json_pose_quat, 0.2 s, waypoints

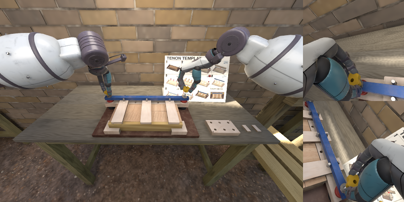R 760 -98 159, 0 0 -100, 63 78 0, 26, tips 22 33 153, 30 79 154, 6 79 154. L 701 324 136, 0 0 -100, -74 -67 0, 24, tips 22 -35 153, 30 -79 154, 6 -79 155. Camera 263 13 425, 79 12 -60, 15 -99 0
{"right": {"position": [0.760, -0.098, 0.159], "rotation": [0.002, 0.331, 0.944, 0.001], "gripper": 0.026, "thumb": [0.022, 0.033, 0.153], "index": [0.030, 0.079, 0.154], "middle": [0.006, 0.079, 0.154]}, "left": {"position": [0.701, 0.324, 0.136], "rotation": [0.001, 0.915, -0.404, 0.000], "gripper": 0.024, "thumb": [0.022, -0.035, 0.153], "index": [0.030, -0.079, 0.154], "middle": [0.006, -0.079, 0.155]}}

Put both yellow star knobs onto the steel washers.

{"right": {"position": [0.760, -0.098, 0.154], "gripper": 0.010, "thumb": [0.022, 0.044, 0.151], "index": [0.030, 0.073, 0.153], "middle": [0.006, 0.073, 0.152]}, "left": {"position": [0.701, 0.324, 0.137], "gripper": 0.009, "thumb": [0.023, -0.050, 0.149], "index": [0.029, -0.070, 0.151], "middle": [0.006, -0.074, 0.153]}}
